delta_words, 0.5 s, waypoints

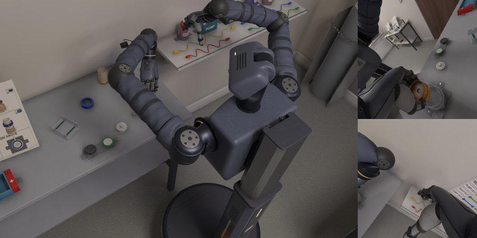R 134 931 1188, 0 100 0, -58 0 82, 96, tips 15 -12 123, 21 106 124, 4 106 125, -13 107 122, -28 104 102. L -60 1120 1044, 0 100 0, -7 0 100, 46, tips 15 -18 124, 20 -79 126, 4 -78 125, -12 -72 122, -27 -74 109. Base. Camera 2063, 6 78 62, 100 -8 0

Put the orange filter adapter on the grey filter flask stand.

R right 0t500500500 L down 1 ccw 14 open 4t500503500i500498500m500497500r500497500l500497500 B500500500
